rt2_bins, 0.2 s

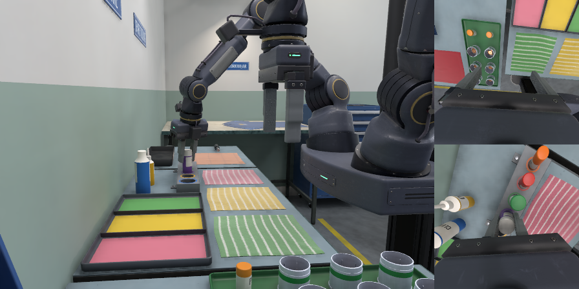R 527 -190 81, 10 -18 -98, -87 -50 0, 30. L 387 339 233, 0 0 -100, 0 -100 0, 110. Base. Camera 539 829 291, -11 -98 -16, -99 11 0

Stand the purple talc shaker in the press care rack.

0 128 128 122 128 128 128 194 128 128 128 128 128 128 0 128 128 128
